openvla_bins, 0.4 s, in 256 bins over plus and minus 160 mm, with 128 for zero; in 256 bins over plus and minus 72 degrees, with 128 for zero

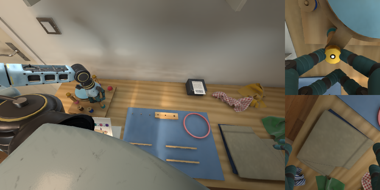R 542 227 366, 0 54 84, -52 -72 46, 112, tips 19 -66 131, 19 66 131, -19 66 131, -19 -66 131. L -261 24 667, 9 55 83, 15 -83 53, 12, tips 18 14 129, 19 -14 130, -19 4 127, -19 8 133. Base. Head 29 57. Camera 714, 0 -54 -84

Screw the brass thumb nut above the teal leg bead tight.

128 128 128 128 128 128 255 128 128 128 128 128 128 128 128 128 128 128 128 128 128 128 128 128 128 64 128 148 134 128 101 139 128 99 140 128 163 143 128 128 128 128 128
